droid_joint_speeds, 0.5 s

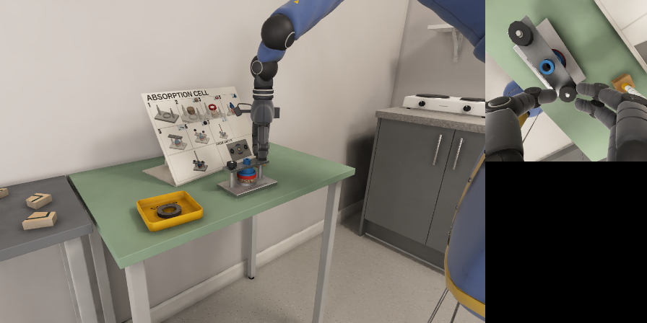R joints 133 14 -134 115 -46 25 -126, 677 -28 83, 0 0 -100, 65 -76 0, 29, tips 0 -26 158, 15 25 160, -15 25 161. Torso joints 548. Base. Camera 169 646 359, 62 -71 -33, -75 -66 1

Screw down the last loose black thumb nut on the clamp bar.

[0.03, -0.03, -0.05, 0.01, 0.07, 0.01, -0.90, 0.91, 0.000, 0.014, 0.001, 0.000, -0.017, 0.001, 0.000, -0.017, 0.000, 0.000, 0.000, 0.000, 0.000]
